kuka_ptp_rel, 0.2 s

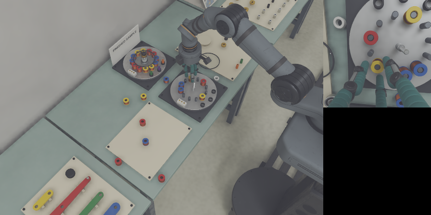R joints -13 21 63 76 -20 52 -62, 640 -45 907, -7 -7 -100, -71 71 0, 35. Torso joints 878. Base. Camera 177 755 2035, 35 -42 -84, -79 -61 -2

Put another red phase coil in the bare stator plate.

PTP_REL {A1 -0.07, A2 -0.04, A3 -2.23, A4 1.10, A5 -0.24, A6 1.20, A7 -0.41}
GRIP(45.7)
